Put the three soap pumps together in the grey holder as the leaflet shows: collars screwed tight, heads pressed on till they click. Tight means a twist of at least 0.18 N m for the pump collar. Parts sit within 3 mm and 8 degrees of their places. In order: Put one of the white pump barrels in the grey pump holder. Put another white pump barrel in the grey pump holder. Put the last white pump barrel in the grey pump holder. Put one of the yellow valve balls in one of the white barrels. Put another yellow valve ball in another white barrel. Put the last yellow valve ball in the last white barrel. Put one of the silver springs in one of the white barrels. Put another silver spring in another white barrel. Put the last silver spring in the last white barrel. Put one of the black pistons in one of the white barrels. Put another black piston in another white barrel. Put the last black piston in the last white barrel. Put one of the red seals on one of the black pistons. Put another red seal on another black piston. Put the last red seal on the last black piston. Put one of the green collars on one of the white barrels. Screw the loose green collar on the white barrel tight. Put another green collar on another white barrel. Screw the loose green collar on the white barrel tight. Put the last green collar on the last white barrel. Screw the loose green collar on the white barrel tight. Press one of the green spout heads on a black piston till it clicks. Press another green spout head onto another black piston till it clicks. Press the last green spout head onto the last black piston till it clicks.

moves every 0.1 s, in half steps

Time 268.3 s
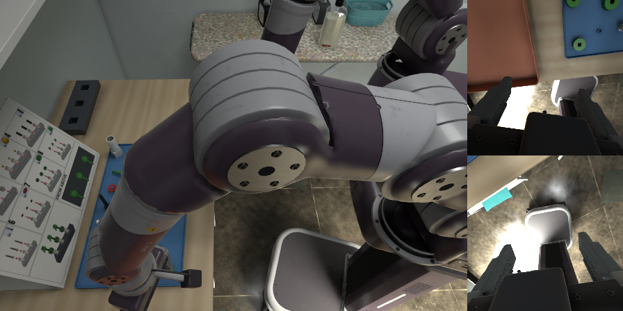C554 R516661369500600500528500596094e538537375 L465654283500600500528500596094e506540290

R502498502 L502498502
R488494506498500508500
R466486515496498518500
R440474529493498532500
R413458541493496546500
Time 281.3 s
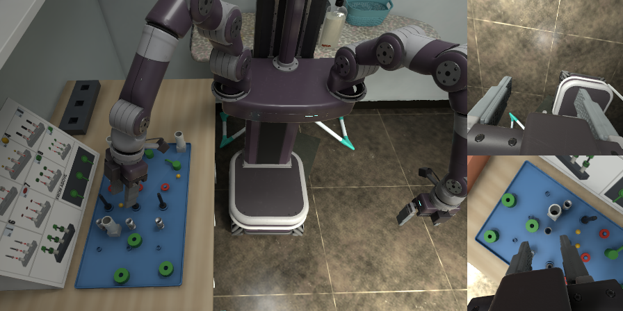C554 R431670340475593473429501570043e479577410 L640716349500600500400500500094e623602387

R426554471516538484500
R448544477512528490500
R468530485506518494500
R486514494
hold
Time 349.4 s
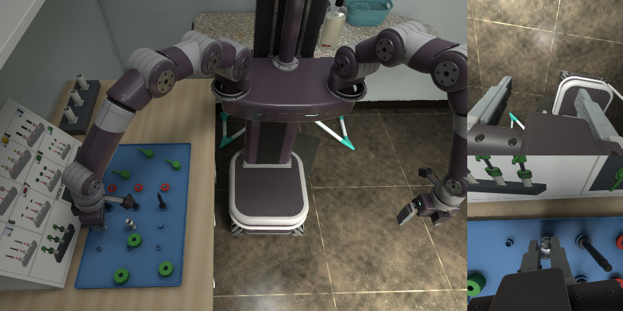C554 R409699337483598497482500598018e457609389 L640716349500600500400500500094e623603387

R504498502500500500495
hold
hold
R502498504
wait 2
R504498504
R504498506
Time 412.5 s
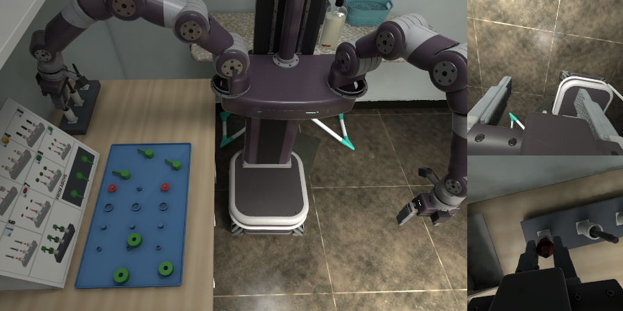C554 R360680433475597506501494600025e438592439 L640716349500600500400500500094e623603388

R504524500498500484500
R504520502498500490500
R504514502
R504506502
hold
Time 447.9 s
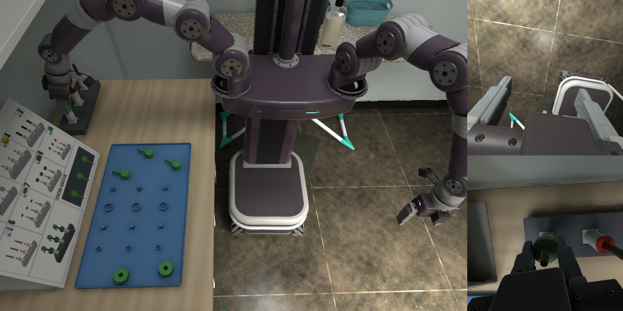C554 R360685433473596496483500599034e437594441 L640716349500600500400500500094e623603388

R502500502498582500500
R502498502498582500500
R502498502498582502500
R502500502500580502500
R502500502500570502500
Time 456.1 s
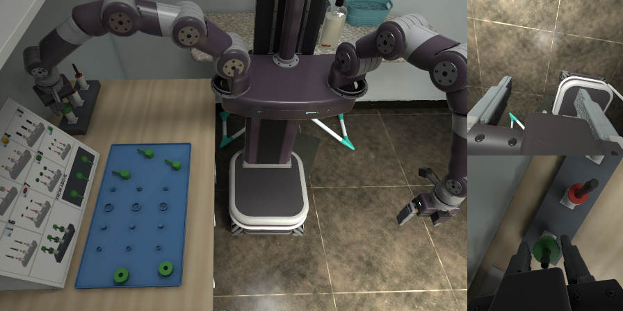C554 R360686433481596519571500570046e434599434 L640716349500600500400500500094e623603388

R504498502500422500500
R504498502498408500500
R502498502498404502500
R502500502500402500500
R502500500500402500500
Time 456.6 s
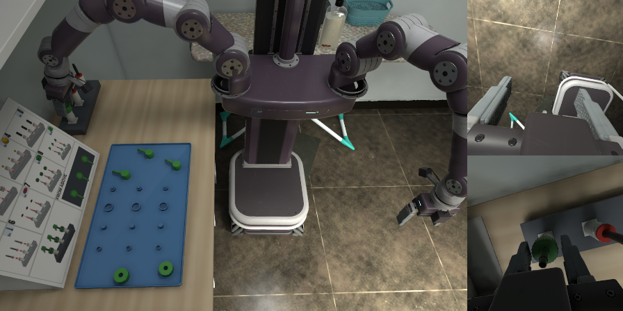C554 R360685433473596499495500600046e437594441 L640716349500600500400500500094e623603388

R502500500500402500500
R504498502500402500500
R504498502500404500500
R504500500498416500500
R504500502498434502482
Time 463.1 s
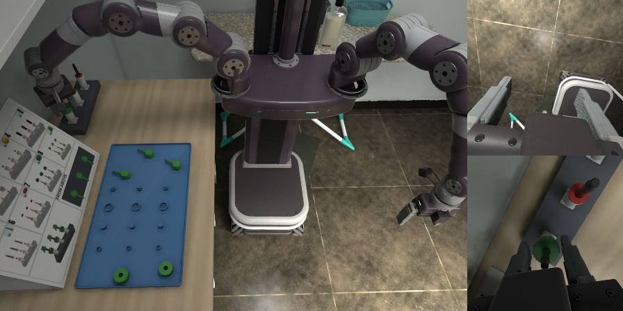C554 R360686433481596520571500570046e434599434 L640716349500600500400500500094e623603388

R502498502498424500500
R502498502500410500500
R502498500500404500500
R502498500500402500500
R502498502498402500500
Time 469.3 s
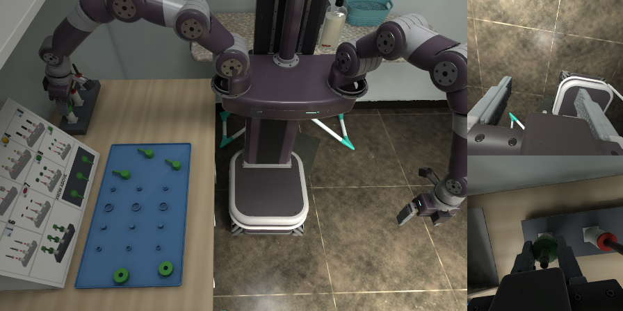C554 R360686433472596498491500600034e437595440 L640716349500600500400500500094e623603388

R504500502500582500500
R502500502498584500500
R502500502498582500500
R502500502498570502500
R502500502498554502514
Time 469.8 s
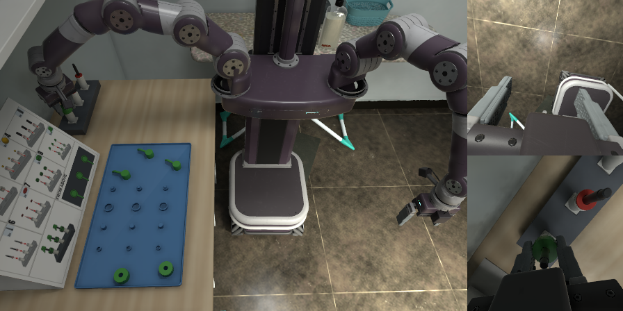C554 R360686433480596519567499574034e434599435 L640716349500600500400500500094e623603388

R502500500498532502511
hold
R504498502
R504498504500496500500
R502498502500472500500
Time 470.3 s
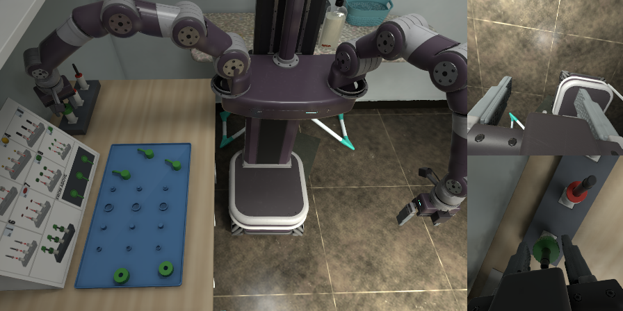C554 R360686433482596521576500565048e433600434 L640716349500600500400500500094e623603388

R502500500498446500500
R504500502498424500500
R504498502500410500500
R502498502500404500500
R502498502500402500500
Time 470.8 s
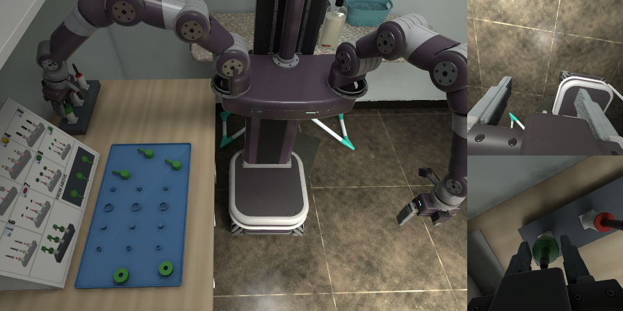C554 R360686433473596504514500599045e436595439 L640716349500600500400500500094e623603388

R502498500500402500500
R502500500498402500500
R504500502498400500500
R504500502500402502500
R504498500500416502500
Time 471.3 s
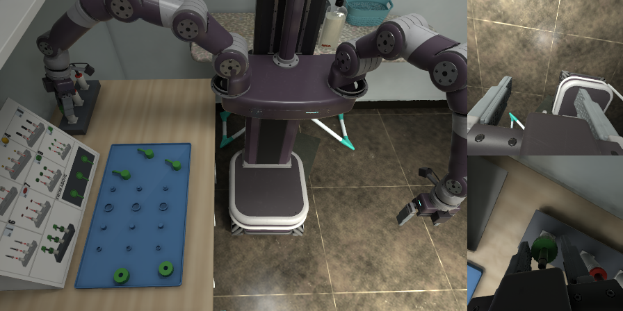C554 R360686433479596482435500576045e434598446 L640716349500600500400500500094e623603388

R504498502500434500483
R504500502500462500500
hold
hold
R502500502500504500493
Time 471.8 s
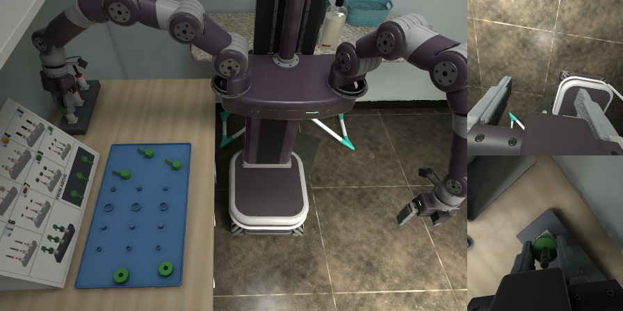C554 R361686432488596475410500545034e432601447 L640716349500600500400500500094e623603388

R502500502500524500500
R502500504500546500500
R502500504500564500500
R502500502500576500500
R502500502500580500500
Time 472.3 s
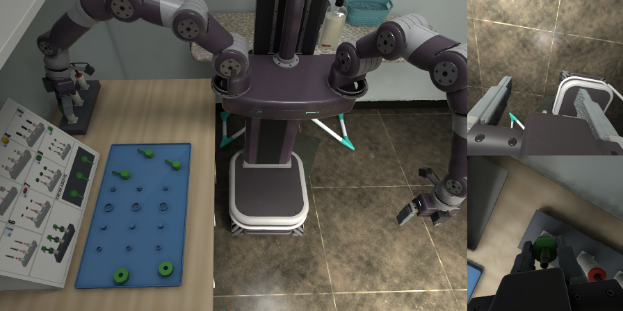C554 R360686432479596482435500576034e435597445 L640716349500600500400500500094e623603388

R502500502498582500500
R502500502498582500500
R502500502500582500500
R502500502500582500500
R502502504498582500500
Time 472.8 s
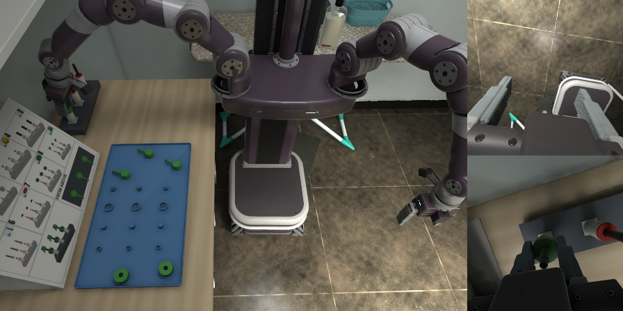C554 R360686433473596505514499599034e437595439 L640716349500600500400500500094e623603388

R502502504498582500500
R502500502498580500500
R502500502498572502500
R502500502498556502515
R502500502498532502511
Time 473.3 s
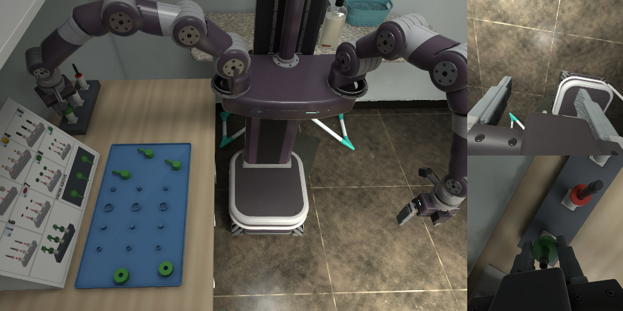C554 R360686433482596521574499567048e433600434 L640716349500600500400500500094e623603388

hold
hold
R504498502500494500500
R502500500500472500500
R502500500500446500500
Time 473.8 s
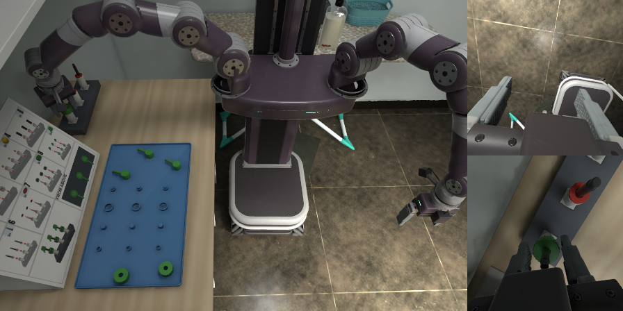C554 R360687433481596520571500570045e434600434 L640716349500600500400500500094e623603388

R502500502500424500500
R502498502498410500500
R502498502498404500500
R502498502500402502500
R504498500500402500500
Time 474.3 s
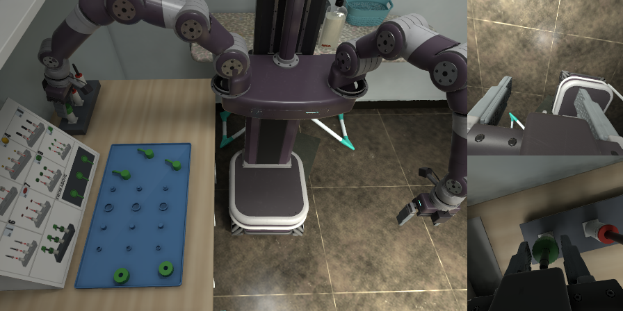C554 R360687433472596499495500600045e437595440 L640716349500600500400500500094e623603388

R504498500500402500500
R502498502500402500500
R504500502500404500500
R504500502498416500500
R504500502498432500483
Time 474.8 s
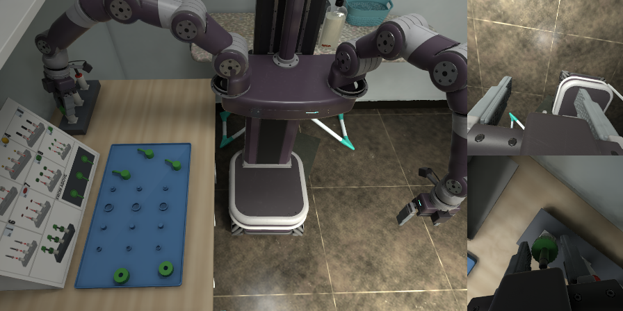C554 R360687432482596479424500565045e433599447 L640716349500600500400500500094e623603388

R504500500500462500500
R504500502500488502500
hold
R502500502500500500494
R502500502
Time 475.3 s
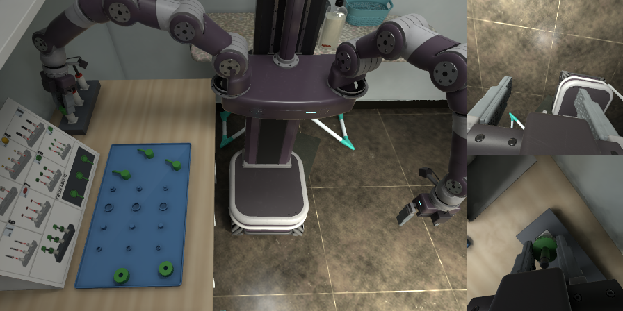C554 R361686432488596475410500544034e432601447 L640716349500600500400500500094e623603388

hold
hold
R502500502500524500500
R502500502500548500500
R502500502500564500500
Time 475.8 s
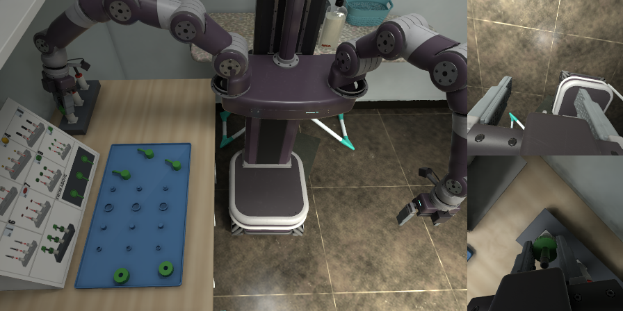C554 R360686432483596478420500560034e433599447 L640716349500600500400500500094e623603388

R502502504500576500500
R502502504500580500500
R502500502498582500500
R502500502498582498500
R502500504498582498500
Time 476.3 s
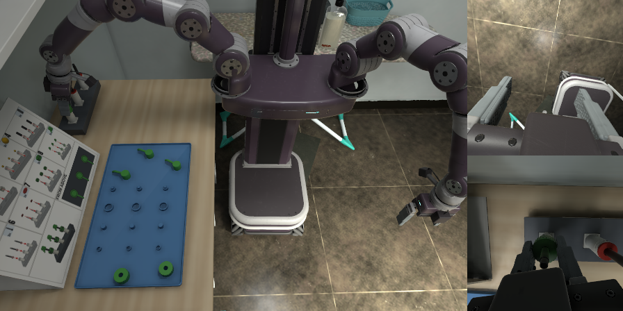C554 R360687433473596496483500599034e436595441 L640716349500600500400500500094e623603388

R502502504498582500500
R502500502500582502500
R502500502500582500500
R502500502498582500500
R502500502498570502500
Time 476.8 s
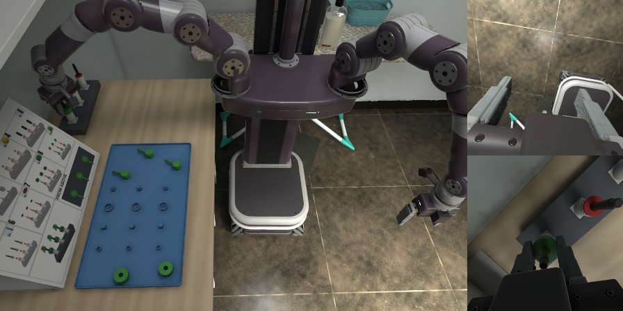C554 R360687433477596515551499586034e435598435 L640716349500600500400500500094e623603388

R502500502498556504515
R502500502498532502512
hold
hold
R504498502500496502500
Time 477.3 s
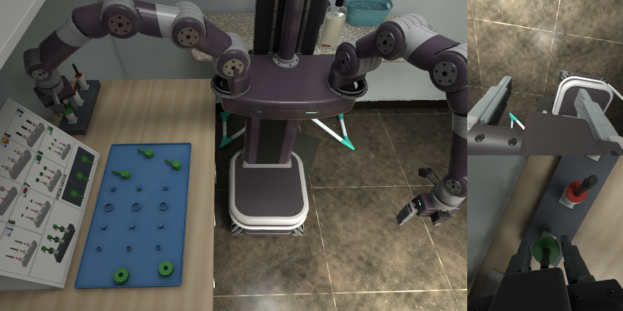C554 R360687433483596521577500564046e433601434 L640716349500600500400500500094e623603388

R504500502500474502500
R502500500500446500500
R502498500498422500500
R502498502498408500500
R502498502500404500500
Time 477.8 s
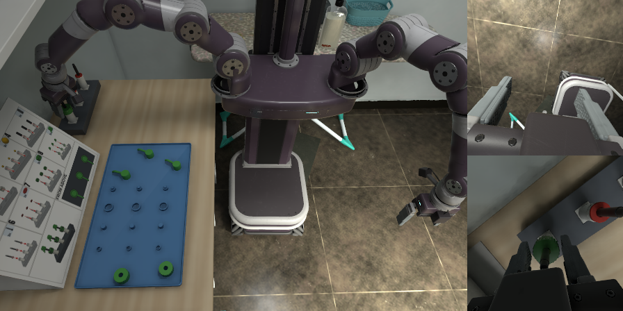C554 R360687433475596511540500592046e436596438 L640716349500600500400500500094e623603388

R502498502500404500500
R502498500500402500500
R502498502500402500500
R504500502500402500500
R504500502498404500500
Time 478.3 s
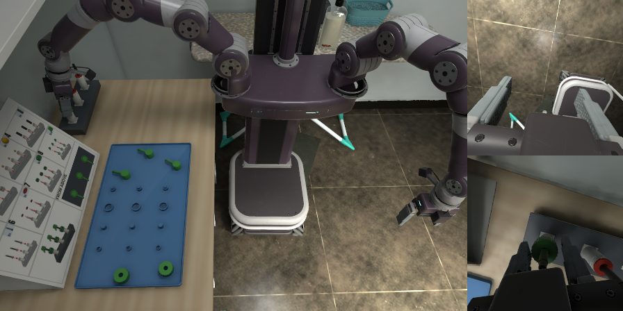C554 R360687433476596487451500587046e435597445 L640716349500600500400500500094e623603388

R504500500498416500500
R504500502500432502482
R504500502500462502500
R504500502500488500500
hold
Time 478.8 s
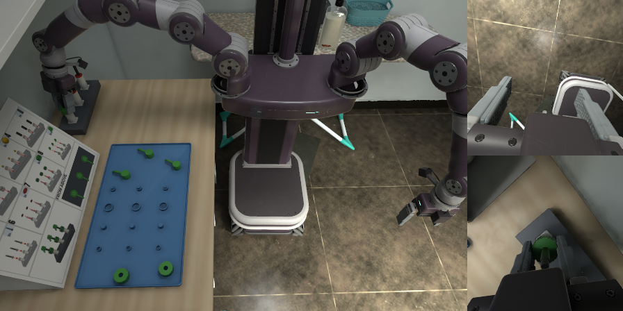C554 R360687432488596475410500545035e431601447 L640716349500600500400500500094e623603388

R504500502500504500500
R504500502500522500492
R502500502500544500500
R502500502500564500500e504484484 Le494502498
R502500502500576500500
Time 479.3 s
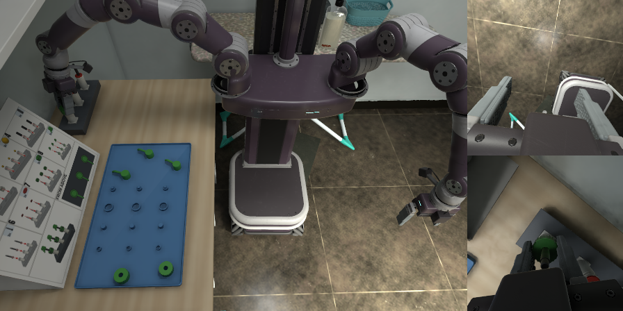C554 R360687432480596481428499570034e434597446 L640716349500600500400500500094e623603388

R502500504498578498500
R502500502498580498500
R502500502498580500500
R502500502498580500500
R502500502498580500500
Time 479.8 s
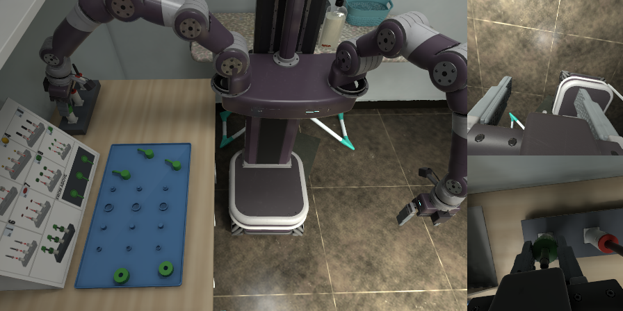C554 R360687433472596497489500599034e436594440 L640716349500600500400500500094e623603388

R502500502498578500500
R502500502498570500500
R502498500498556502500
R502498500498530502500
R502498500498510502500
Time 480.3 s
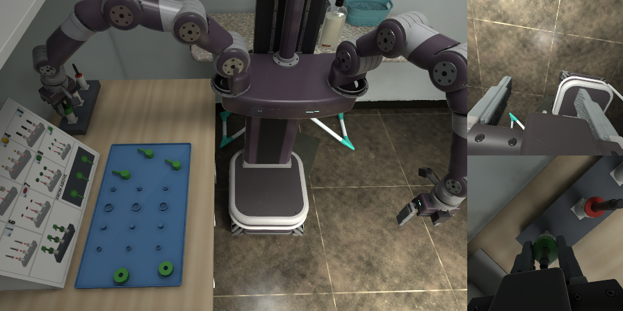C554 R360687433476596515550499587034e435597436 L640716349500600500400500500094e623603388

hold
hold
R502498502498522500500
R502498502498542500500
R502500500498530500500
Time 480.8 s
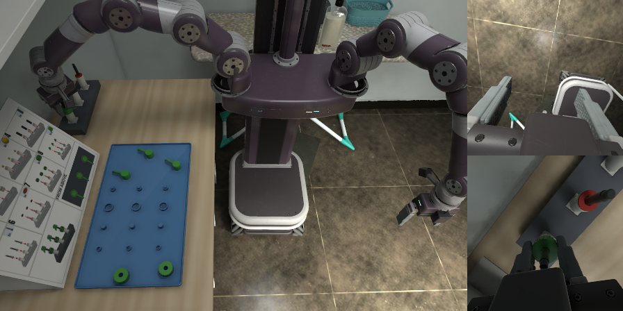C554 R360687433478596517560499580034e434598435 L640716349500600500400500500094e623603388

R502498500498510502500
hold
hold
R502498500498500500514
R502498500498500500511
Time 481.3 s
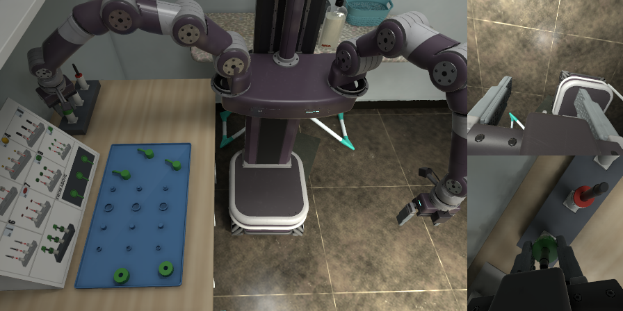C554 R360687433480596519567499574043e434598434 L640716349500600500400500500094e623603388

hold
hold
R502500504500496502500
R502500502500474500500
R504498502500450500500
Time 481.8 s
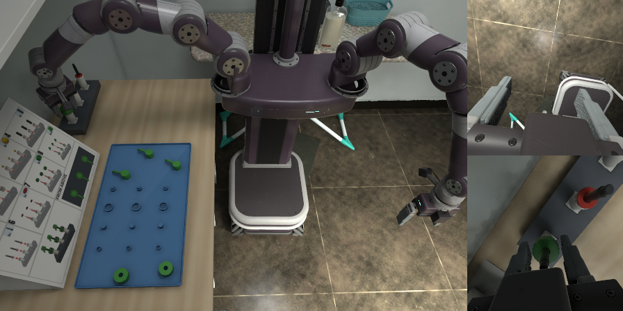C554 R360687433478596517561500579045e434598435 L640716349500600500400500500094e623603388

R502498502498430500500
R504498502498416500500
R502500502500410500500
R502500502500408500500
R502500500500408500500
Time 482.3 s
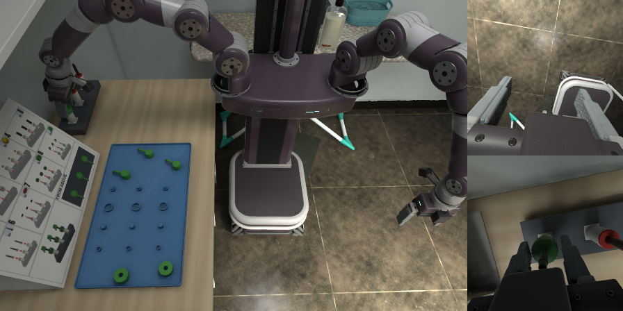C554 R360687433473596497488500599045e436594441 L640716349500600500400500500094e623603388

R502498500500410500500
R502498502500408500500
R504498502500410500500
R504500502498422500500
R504500502498438500483
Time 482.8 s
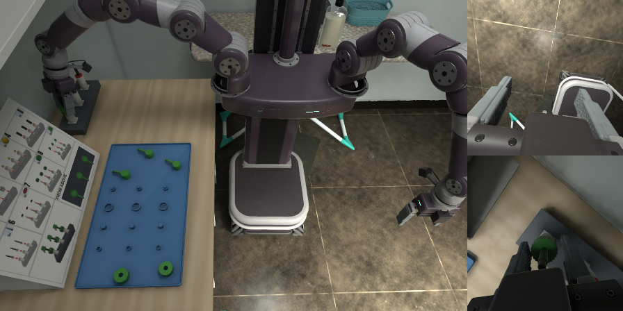C554 R360687432485596478419500558045e432599447 L640716349500600500400500500094e623603388

R504500502500466502500
R504500502500490502500
hold
hold
hold
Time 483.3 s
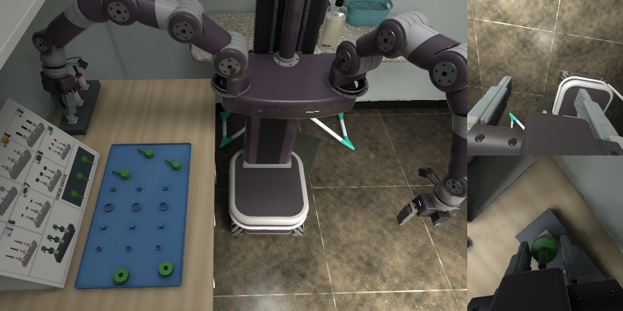C554 R360687432487596475411500545045e431601447 L640716349500600500400500500094e623603388

hold
hold
R504500502500504500500
R504500502500522500493
R502500502500540500504
